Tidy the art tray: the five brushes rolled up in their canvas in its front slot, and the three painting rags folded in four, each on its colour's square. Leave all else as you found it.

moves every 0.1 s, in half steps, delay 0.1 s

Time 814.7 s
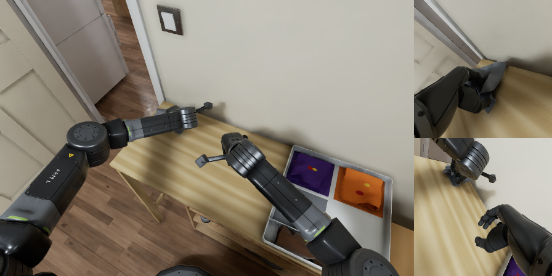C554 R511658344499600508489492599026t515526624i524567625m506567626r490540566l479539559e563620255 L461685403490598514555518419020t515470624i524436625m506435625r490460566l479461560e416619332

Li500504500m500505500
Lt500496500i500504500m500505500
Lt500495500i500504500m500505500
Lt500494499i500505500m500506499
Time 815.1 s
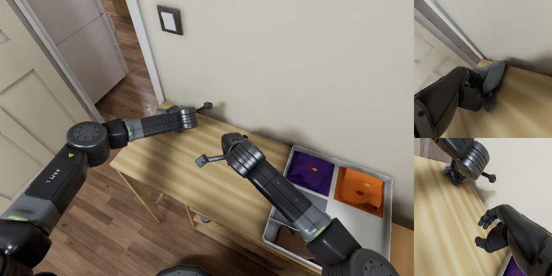C554 R511658344499600508489492599026t515526624i524567625m506567626r490540566l479539559e563620255 L461685403490598514555518419012t515467625i524441625m506439626r490460566l479461560e416619332

Lt500494499i500505500m500507499
Lt499494500i500505500m500506500
Li500506500m500505500
Lt499494500i500506500m500506500
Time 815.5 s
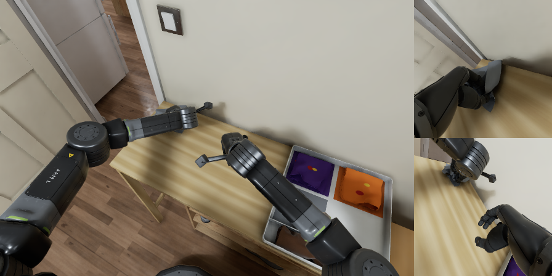C554 R511658344499600508489492599026t515526624i524567625m506567626r490540566l479539559e563620255 L461685403490598514555518419003t515463625i524445626m506444626r490460566l479461560e416619332

Lt500491499i499507499m500507499
Li499506498m500507499
Lt500493498i499504499m499505498
L501500497t501487496i498507498m499507496r500500498l500500499
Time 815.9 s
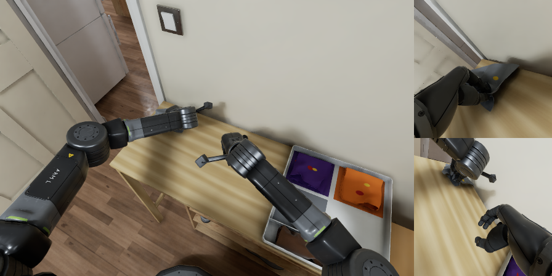C554 R511657344499600508489492599026t515526624i524567625m506567626r490540566l479539559e563620255 L461684403490598514555518419000t515462626i525449626m507447628r490460566l479461560e416618332

Lt501482494i497509497m499509495r500500497l501500497
Lt501481493m499510495
Lr500500497l501499497
Lr500500497l501500497
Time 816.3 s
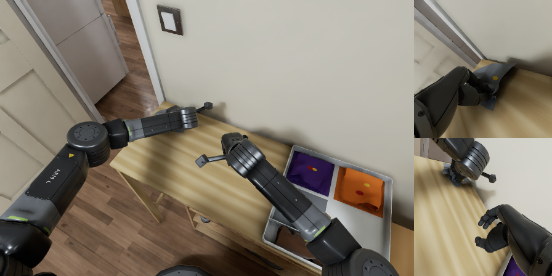C554 R511658344499600508489492599026t515526624i524567625m506567626r490540566l479539559e563620255 L461685403490598514555518419000t515461626i525450626m507448627r490460563l479461557e417619332

Li497508497
Lr500500497l500500498
Ll500500498
R502498495501502502500 L499492496r500499497l500500498
R507496489502508506500 L500480494501500502500l500499498
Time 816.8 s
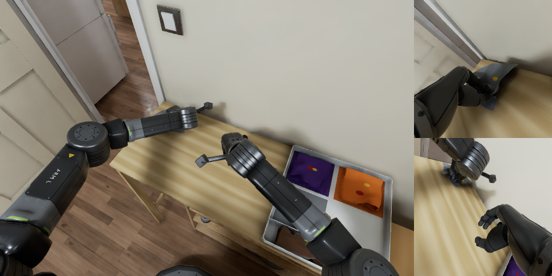C554 R511658344499600508489492599026t515526624i524567625m506567626r490540566l479539559e563620255 L461685403490598514555518419000t515462626i525451625m506448627r491460559l479460554e417619332

R511492483502514512500 L501466491
R513490478502518516500 L502454489503500501500r499499499
R516488473502520518500 L502448487503500501500r499499499l500499499
R515490471502522518500 L502446489503500501500e491470505
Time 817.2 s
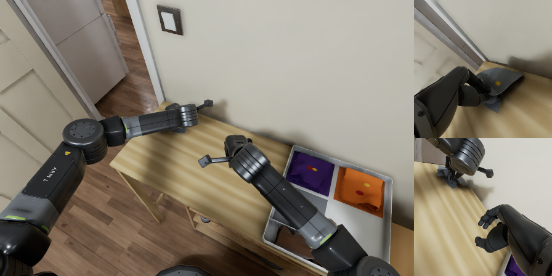C554 R513657341492599510499490600026t515526624i524567625m506567626r490540566l479539559e566622251 L461679402489598515555519419000t515461626i525451625m506449627r490459557l479460552e415616333

R515490471502522518500 L503448486503500501500r500499499l500499499e498470505
R515490471503522520500 L508448482503498501500
R513488472503522520500 L513450478503498501500r500498499
R513490472500522519500 L516456475501498504500
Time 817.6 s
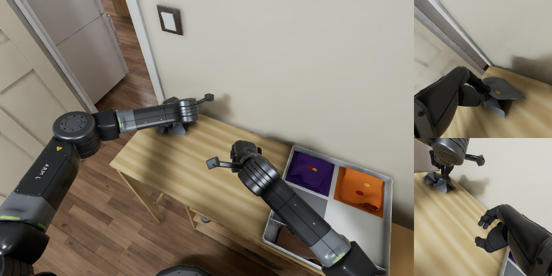C554 R516654336480597514517489598026t515526624i524567625m506567626r490540566l479539559e570625244 L463668399488598517555521419000t515461626i525451625m506449627r490458556l478458551e413610334

R516490473500522519500 L518456474
R516490473502520518500 L518456472503498501500
R515492471502520518500 L517456470503498501500
R513490472502522518500 L520456472503498501500
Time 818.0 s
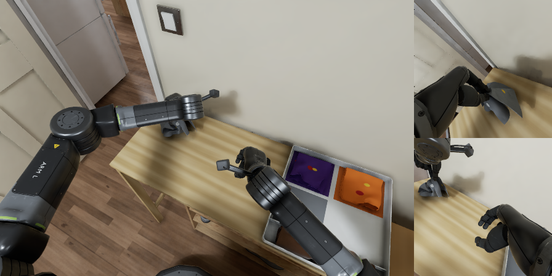C554 R518653330469593519534492594026t515526624i524567625m506567626r490540566l479539559e573628237 L466659394486597518556523420000t515461626i525451625m506449627r490457556l478458551e414606334

R510490475502522518500 L520458474
R508490480504522518500 L518456474501498502500e518474498
R502492482506522517500 L516456475501498502500
R496492484510522516500e502514482 L516458475503498501500
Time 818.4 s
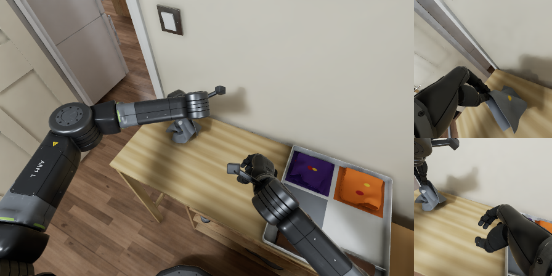C554 R521651326460587528550496586026t515526624i524567625m506567626r490540566l479539559e575631231 L471649388485597520557525422000t515461626i525451625m506449627r490457556l478458551e417601334

R493492486510524516500 L516458475503498501500
R493492488510524516500 L518456472503498501500
R491492488510522516500 L520458472501498502500e521468493
R491492486510522516500 L521462471501498502500e524454489
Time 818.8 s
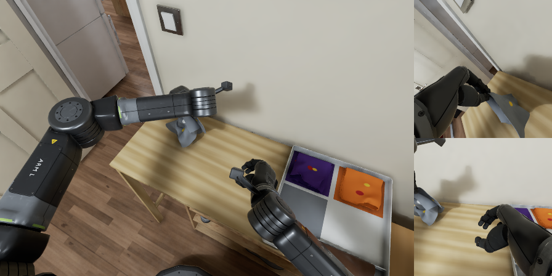C554 R520649323456580541565497576026t515526624i524567625m506567626r490540566l479539559e575635228 L474641383484596521558527423000t515461626i525451625m506449627r490457556l478458551e420597333

R493492486510522516500e496510495 L521466471503498501500e528456488
R491492488510522516500e491524499 L526470465503498501500e531462487
R491494488509522514500 L528474465501496502500e533468484
R491492488510522516500 L530472466e540464481
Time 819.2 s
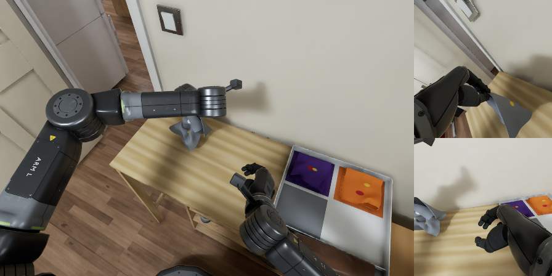C554 R518647321455571554577500564026t515526624i524567625m506567626r490540566l479539559e574639226 L480634377482596522558529424000t515461626i525451625m506449627r490457556l478458551e425588331

R491492488510524516500 L532474465500498500500e537462478
R491492488510524516500 L531474463500498500500e537468478
R490492489510522516500 L531474463500498500500e538468476
R491492488509522514500 L531476463500498500500e539468473
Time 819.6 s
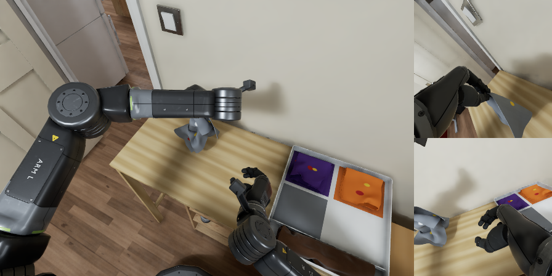C554 R517646319458561567587506550026t515526624i524567625m506567626r490540566l479539559e570645227 L487628369481596522560529425000t515461626i525451625m506449627r490457556l478458551e433580326

R491494488509524514500 L531474463501496502500e538470469
R490492489510524516500 L529474464e538472469
R490494489510522516500 L528474466e536474470
R490494489510522516500 L530474466502498499500
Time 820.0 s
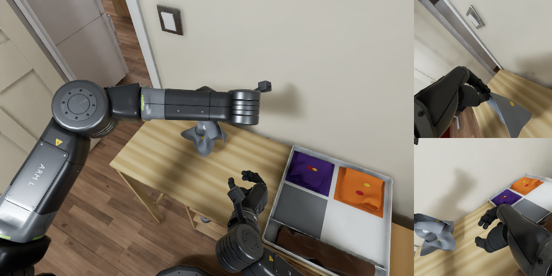C554 R516644317464552577593513535026t515526624i524567625m506567626r490540566l479539559e565651229 L494623362480595522561530427000t515461626i525451625m506449627r490457556l478458551e442574320

R488494490507522514500 L530474466
R488492491507520514500 L526478467501498502500
R491494493506516511500 L520482474501498502500
R493496492505514507500 L515488482e521492482
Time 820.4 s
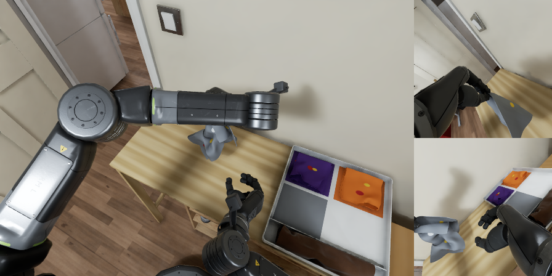C554 R514643316471543586595522521026t515526624i524567625m506567626r490540566l479539559e559656231 L501618355479595523562531428000t515461626i525451625m506449627r490457556l478458551e449571315

R494496494504508505500 L509492488
hold
hold
hold
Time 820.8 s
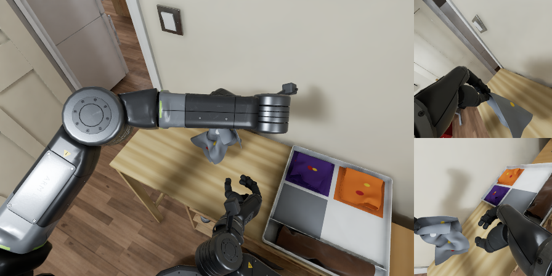C554 R514642315475539589595526515026t515526624i524567625m506567626r490540566l479539559e556658232 L504617352479595523562531428000t515461626i525451625m506449627r490457556l478458551e451570312

L497496499
hold
R496498499 L496496499
R494498502
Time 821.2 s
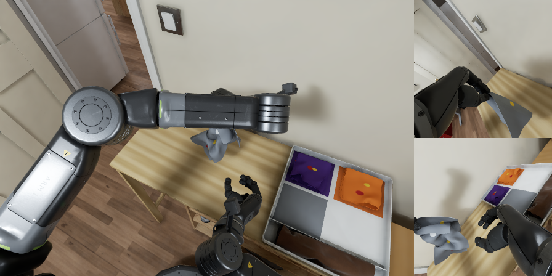C554 R514642315475539588595526515026t515526624i524567625m506567626r490540566l479539559e556658232 L504617352479595523562531428000t515461626i525451625m506449627r490457556l478458551e451570312

hold
L496498499
hold
hold
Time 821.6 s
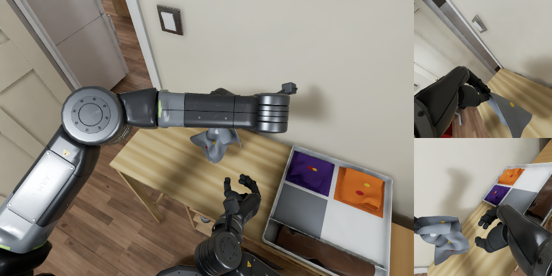C554 R514642315475539588595526515026t515526624i524567625m506567626r490540566l479539559e556658233 L503617352479595523562531428000t515461626i525451625m506449627r490457556l478458551e451570312

hold
hold
hold
hold
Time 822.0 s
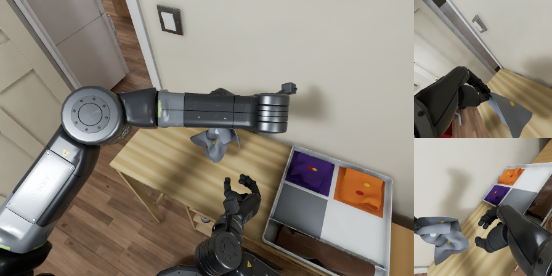C554 R514642315475539588595526515026t515526624i524567625m506567626r490540566l479539559e556658233 L503617352479595523562531428000t515461626i525451625m506449627r490457556l478458551e451570312

hold
hold
hold
hold
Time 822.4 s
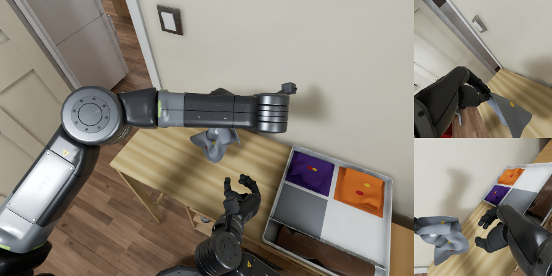C554 R514642315475539588595526515026t515526624i524567625m506567626r490540566l479539559e556658233 L503617352479595523562531428000t515461626i525451625m506449627r490457556l478458551e451570312

hold
hold
hold
hold
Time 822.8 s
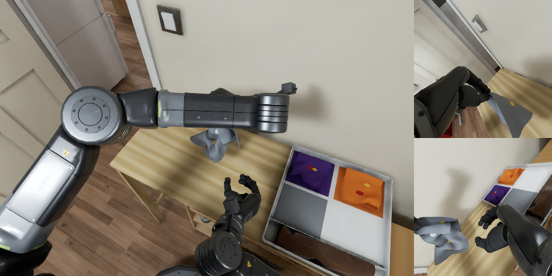C554 R514642315475539588595526515026t515526624i524567625m506567626r490540566l479539559e556658233 L503617352479595523562531428000t515461626i525451625m506449627r490457556l478458551e451570312

hold
hold
hold
hold
hold
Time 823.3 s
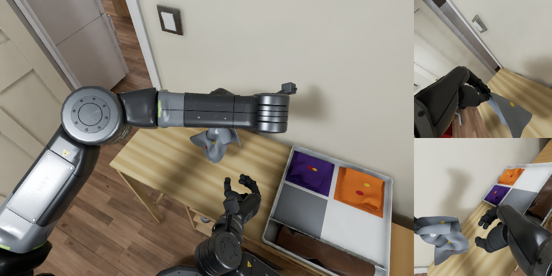C554 R514642315475539588595526515026t515526624i524567625m506567626r490540566l479539559e556658233 L503617352479595523562531428000t515461626i525451625m506449627r490457556l478458551e451570312

hold
hold
R499496503505506496500t500499500i500501500m500501500
R498494507508510493500i500502500m500502500e481514511
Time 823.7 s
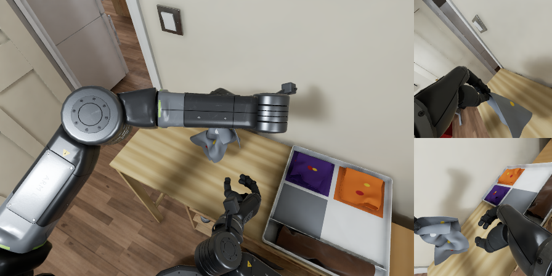C554 R514642315476539589596525515026t515526624i524567625m506567626r490540566l479539559e556658233 L503617352479595523562531428000t515461626i525451625m506449627r490457556l478458551e451570312

R497492514511512490500e468524512
R495490517513516489500t500499500e459528510
R496490518515518488500e457526509
R496492518517516488500e456528507
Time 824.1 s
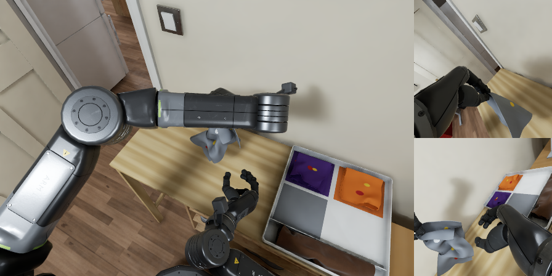C554 R514640319488533594598517507029t515525624i524569625m506569626r490540566l479539559e550662235 L503617352479595523562531428000t515461626i525451625m506449627r490457556l478458551e451570312

R499492520516516486500e456526507
R499490520514518486500e454522508
R497488520515518488500e456518507
R499490520517518488500e468510512
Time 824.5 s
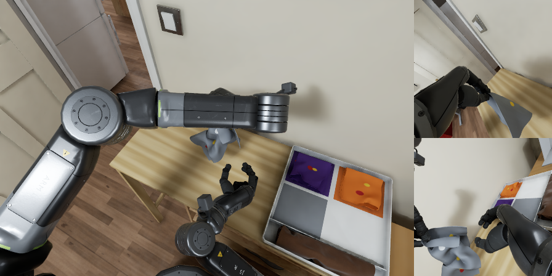C554 R515638323503522597600507496029t515525624i524569625m506569626r490540566l479539559e540667237 L503617352479595523562531428000t515461626i525451625m506449627r490457556l478458551e451570312

R499492520517516488500
R499492520515516488500
R498492518513516489500
R497492516513514489500
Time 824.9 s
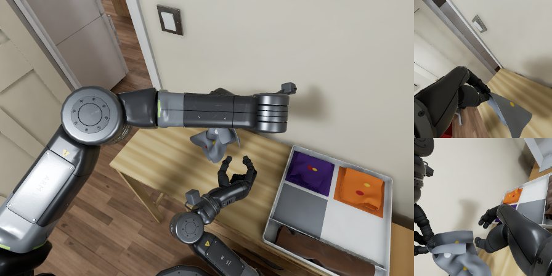C554 R515637328517510598599500483029t515525624i524569625m506569626r490540566l479539559e534668240 L503617352479595523562531428000t514461626i525451625m506449627r490457556l478458551e451570312

R498492513509510490500
R498494507506506494500
R499496503503504497500
hold
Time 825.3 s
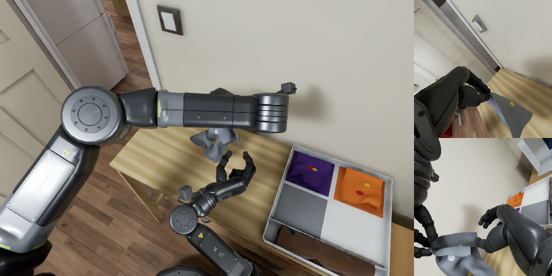C554 R515635331524503597597495476029t515525624i524569625m506569626r490540566l479539559e532667243 L503617352479595523562531428000t514461626i525451625m506449627r490457556l478458551e451570312

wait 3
R499498498
R501498497
hold
hold
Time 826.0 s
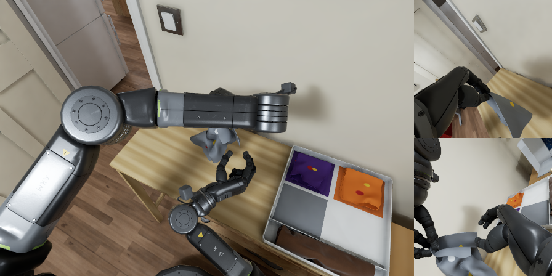C554 R516635331524503597597495476029t515525624i524569625m506569626r490540566l479539559e532667243 L503617352479595523562531428000t514461626i525451625m506449627r490457556l478458551e451570312

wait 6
R499498504
R500498513
R502498518
R503500520
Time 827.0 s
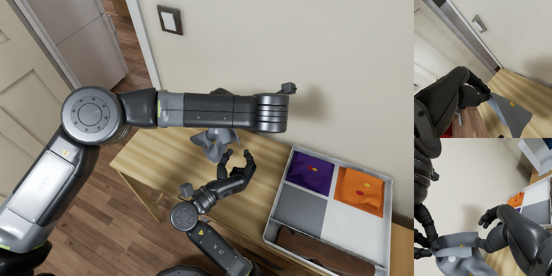C554 R516635333524503597597495476029t515525624i524569625m506569626r490540566l479539559e531667244 L503617352479595523562531428000t514461626i525451625m506449627r490457556l478458551e451570312

R503500520
R504498522e501490515
R504498522e501488515
R504498522e498490513
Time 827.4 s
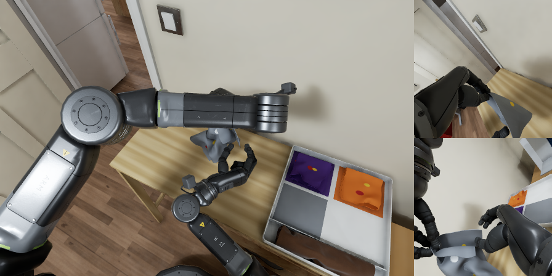C554 R517635338524503597597495476029t515525624i524569625m506569626r490540566l479539559e531666246 L503617352479595523562531428000t514461626i525451625m506449627r490457556l478458551e451570312

R503498520
R502498518
R500498513
R501500508
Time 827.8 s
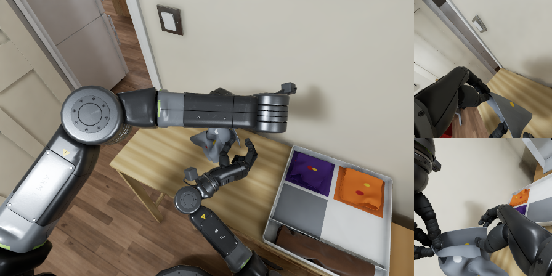C554 R518636342524503597597495476029t515525624i524569625m506569626r490540566l479539559e530664249 L503617352479595523562531428000t514461626i525451625m506449627r490457556l478458551e451570312

hold
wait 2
Rt500505500i500496500m500494500
R497498499
Ri500495500m500494500
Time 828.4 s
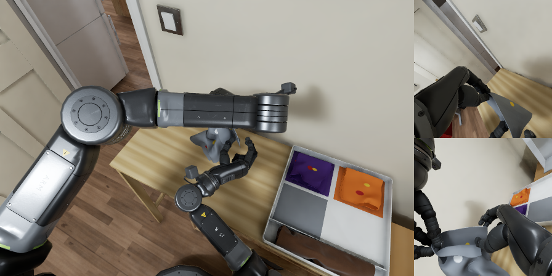C554 R518636343524503597597495476027t515526624i524568625m506568626r490540566l479539559e530664249 L503617352479595523562531428000t514461626i525451625m506449627r490457556l478458551e451570312

Rt500504500i500495500m500494500
Rt500504500i500495500m500494500
Ri500495500m500494499
Rt500504500i500495500m500494499
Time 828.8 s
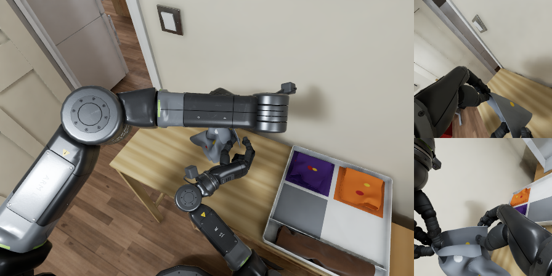C554 R518636343524503597597495476014t515532624i524562625m506560626r490540566l479539559e530664249 L503617352479595523562531428000t514461626i525451625m506449627r490457556l478458551e451570312

Rt500504500i500495500m500494500
Rt500504500i500495500
Rt500504500i500495500m500495500
Rt500504500i500495500m500494500
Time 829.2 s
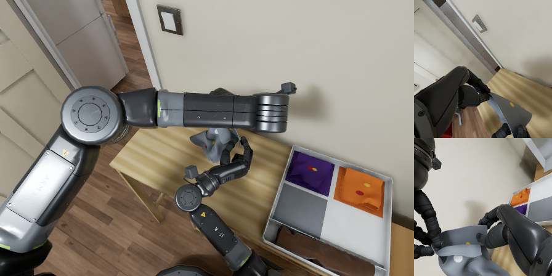C554 R518636343524503597597495476003t515536624i524556626m506553626r490540566l479539559e530664249 L503617352479595523562531428000t514461626i525451625m506449627r490457556l478458551e451570312

Rt500505500i500494500
Rt500506500i500494499
hold
Rt501510497i498495498m499494497r500500499
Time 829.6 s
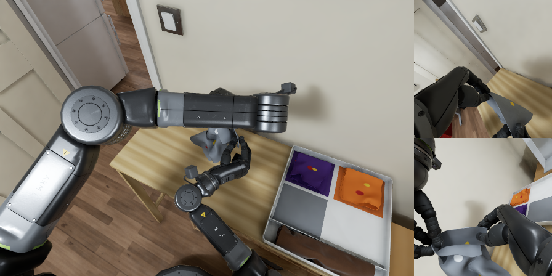C554 R518636343524503597597495476000t515537626i525551626m507550627r490540566l479539559e530664249 L503617352479595523562531428000t514461626i525451625m506449627r490457556l478458551e451570312

Rt501516494i497493497m499491495r500500497l500500497
Rt502520493i497491497m498489494l501500497
Rr500500497
Rr500500497l501501498
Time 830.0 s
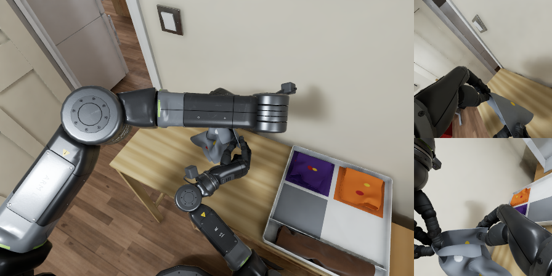C554 R518636343524503597597495476000t514538625i525551626m506550627r490540563l479539557e530664249 L503617352479595523562531428000t514461626i525451625m506449627r490457556l478458551e451570312

Rl501501498
Rr500500497l500500498
Rr500500497l500500498
Rl500500498
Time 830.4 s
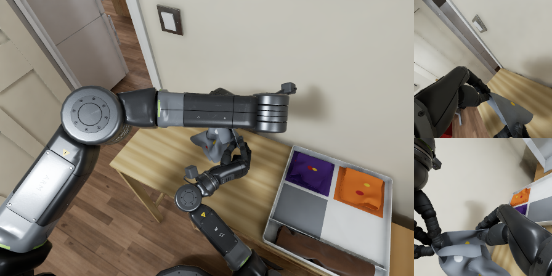C554 R518636343524503597597495476000t513538625i525550626m505550627r490540560l479540555e530664249 L503617352479595523562531428000t514461626i525451625m506449627r490457556l478458551e451570312

Rr500501497l500501498
Rl500501498
hold
Rr499501499l500501499
hold
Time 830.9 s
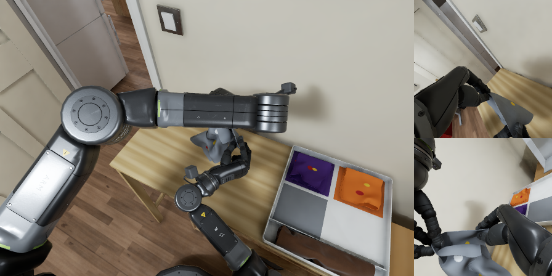C554 R518636343524503597597495476000t513538625i525550626m505550627r490541557l478541551e530664249 L503617352479595523562531428000t514461626i525451625m506449627r490457556l478458551e451570312

Rr499502499
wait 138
Lt502482494i497507497m499508495
Lt501492497i499499500m500500498r500502502l501501502
Lt501506499i501488502m500489499r500502504l501502505
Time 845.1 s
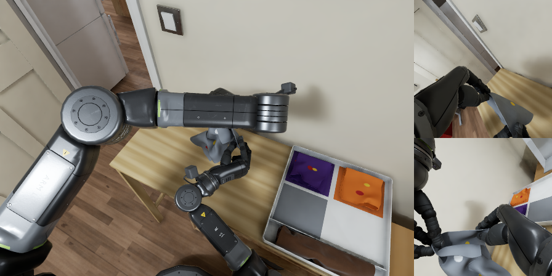C554 R518636343524503597597495476000t513539625i525550626m505550627r490543556l478542551e530664249 L503617352479595523562531428000t514462626i524451625m506449626r490457556l478458551e451570312

Lt501513499i500481501m500483500r500502509l501502508
Lt501515499i501480501m500484500
Lt500511499i499486499m500491500r500501505
Lt500504499i500495498r500500502l500500502
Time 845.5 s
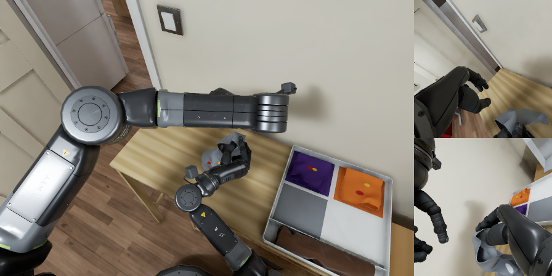C554 R518636343524503597597495476000t513539625i525550626m505550627r490543556l478542551e530664249 L503617352479595523562531428026t515474625i524434627m506432626r490459564l479461558e451570312

hold
Lt500499500r500500501
hold
hold
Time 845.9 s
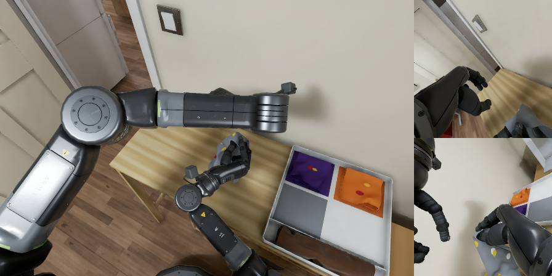C554 R518636343524503597597495476000t513539625i525550626m505550627r490543556l478542551e530664249 L503617352479595523562531428029t515475624i524431625m506431625r490460566l479461560e451570312

hold
R501496497498498501500
R503494497494494500500 L494496500501504497500
R506492494489490500500 L490494502502508495500e473500518
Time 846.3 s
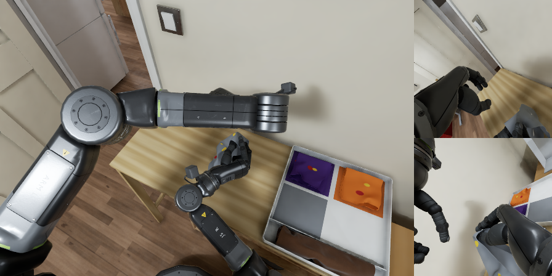C554 R518636343523504597597495477000t513539625i525550626m505550627r490543556l478542551e530664249 L503617352479595523562531428029t515475624i524431625m506431625r490460566l479461560e451570312

R512488491484486497500 L487492505502512493500e462500524
R514488491482482496500 L484494508501516491500
R514486491480480497500 L484492508503518490500
R514486491480480497500 L484492508503518490500
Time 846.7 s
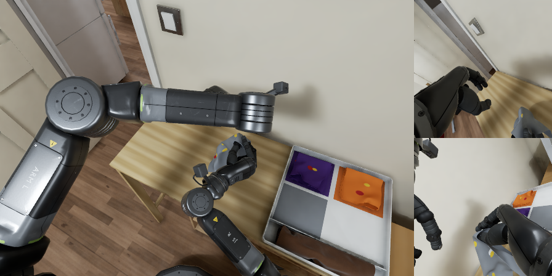C554 R521635342512516598599491489000t513539625i525550626m505550627r490543556l478542551e536663246 L501616354487596526556529422029t515475624i524431625m506431625r490460566l479461560e444569317

R514486491480480497500e545482488 L484494508501516491500
R514488491479480495500 L484494508501516491500
R514486491479480495500 L484494508503516490500
R514486493478480497500 L482494509503516490500
